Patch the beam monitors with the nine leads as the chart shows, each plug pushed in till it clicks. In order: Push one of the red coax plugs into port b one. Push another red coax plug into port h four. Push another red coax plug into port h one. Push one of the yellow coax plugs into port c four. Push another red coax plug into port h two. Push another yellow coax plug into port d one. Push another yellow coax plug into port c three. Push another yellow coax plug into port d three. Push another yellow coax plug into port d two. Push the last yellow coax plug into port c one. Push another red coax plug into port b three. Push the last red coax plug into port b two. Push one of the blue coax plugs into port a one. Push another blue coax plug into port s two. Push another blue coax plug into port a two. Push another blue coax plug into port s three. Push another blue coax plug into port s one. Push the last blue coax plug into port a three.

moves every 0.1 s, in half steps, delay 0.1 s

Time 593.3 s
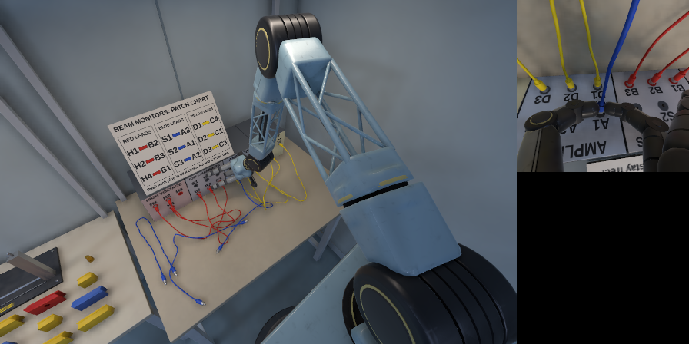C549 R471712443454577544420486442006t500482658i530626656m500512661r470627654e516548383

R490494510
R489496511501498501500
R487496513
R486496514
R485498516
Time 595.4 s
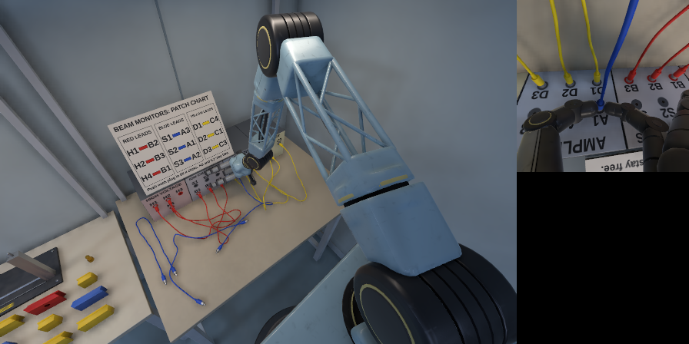C549 R470711444453577544421485441010t500480658i530626656m500513661r470626656e517547383

Rt500491500i500499501m500510499
Rt500493499r500499501
Rt500497500
Rt500501500
Rt500503500
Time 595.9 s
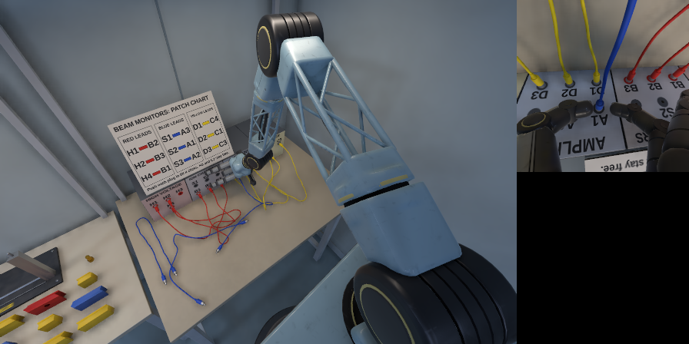C549 R470711444453577543421485441025t500474658i530625657m500522660r470626656e517547383

hold
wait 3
R507496490r500499500
R518490473r500499500
R531472449500498500500
R539452426499492499500r500502498
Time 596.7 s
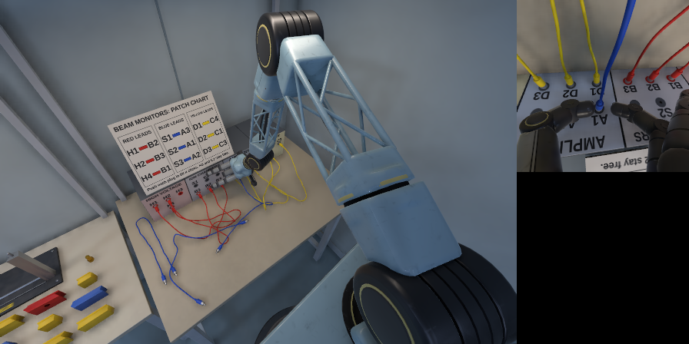C549 R472710440453577543421485441024t500475658i530625657m500522660r470621660e517544382

R529450408497476497500r500503497
R507464397496454493500r500503497
R490484400494440492500e555468501
R483494415493438490500r500503497
R483500427494440492500r500503497
